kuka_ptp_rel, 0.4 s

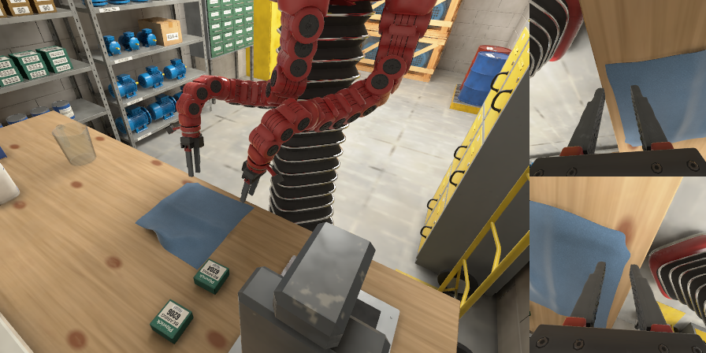R joints 90 4 30 29 82 -35 -119, 116 -537 956, 27 -5 -96, -80 54 -25, 34. L joints -35 15 -22 13 -16 -33 -73, 285 -366 956, -16 -20 -97, 68 -73 4, 36. Torso joints 849. Camera 976 -476 1583, -77 19 -62, 22 98 2

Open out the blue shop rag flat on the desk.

R: PTP_REL {A1 -9.23, A2 -0.79, A3 0.40, A4 0.14, A5 -8.96, A6 -0.98, A7 14.15}
R: GRIP(33.4)
L: PTP_REL {A1 -6.12, A2 3.03, A3 1.66, A4 -4.58, A5 -2.65, A6 2.61, A7 10.87}
L: GRIP(30.0)
